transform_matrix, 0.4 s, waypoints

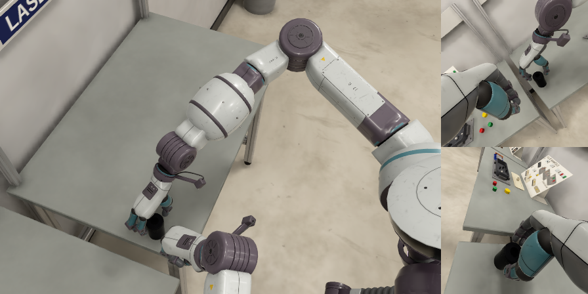R 760 -25 84, -1 0 -100, 55 83 -1, 61, tips 21 18 153, 30 99 155, 6 98 154. L 618 111 233, 1 -1 -100, -98 22 -1, 0, tips 21 -51 153, 30 -66 154, 6 -64 154. Camera 479 463 1243, 11 -56 -82, -97 -25 4
right matrix: -0.835 0.551 -0.011 0.760 0.551 0.835 0.000 -0.025 0.009 -0.006 -1.000 0.084; gripper: 0.061; thumb: 0.021 0.018 0.153; index: 0.030 0.099 0.155; middle: 0.006 0.098 0.154
left matrix: -0.220 -0.975 0.008 0.618 -0.975 0.220 -0.006 0.111 0.004 -0.009 -1.000 0.233; gripper: 0.000; thumb: 0.021 -0.051 0.153; index: 0.030 -0.066 0.154; middle: 0.006 -0.064 0.154

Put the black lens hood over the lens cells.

right matrix: -0.835 0.551 -0.009 0.759 0.551 0.835 0.001 -0.025 0.008 -0.004 -1.000 0.076; gripper: 0.057; thumb: 0.021 0.021 0.153; index: 0.030 0.096 0.155; middle: 0.006 0.096 0.154
left matrix: -0.221 -0.975 0.008 0.617 -0.975 0.221 -0.007 0.111 0.005 -0.009 -1.000 0.233; thumb: 0.021 -0.053 0.153; index: 0.030 -0.064 0.154
